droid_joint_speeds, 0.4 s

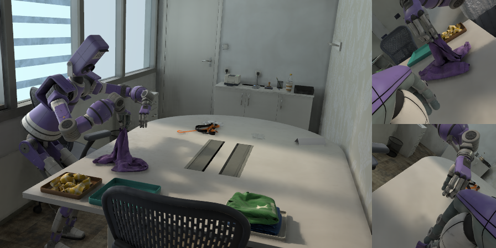R joints 83 46 -36 116 94 -84 -27, 445 -99 180, 1 9 -100, 10 99 9, 0, tips 13 38 125, 21 49 125, 2 47 126, -13 47 122. L joints 95 62 -64 106 112 -58 -49, 484 147 132, 4 -20 -98, -16 97 -21, 28, tips 15 -25 124, 21 -68 125, 4 -69 125, -13 -69 122. Torso joints 331. Base. Camera 1195 -2109 782, -18 95 -26, 98 20 6

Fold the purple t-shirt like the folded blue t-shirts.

[-0.09, -0.21, -0.26, -0.04, -0.29, 0.05, -0.09, 1.00, 0.000, 0.000, 0.000, 0.000, 0.000, 0.000, 0.000, 0.000, 0.000, 0.000, 0.000, 0.000, 0.00, 0.00, 0.00, 0.00, 0.00, 0.00, 0.00, 0.71, 0.000, 0.000, 0.000, 0.000, 0.000, 0.000, 0.000, 0.000, 0.000, 0.000, 0.000, 0.000, 0.000, 0.000, 0.000, 0.000]
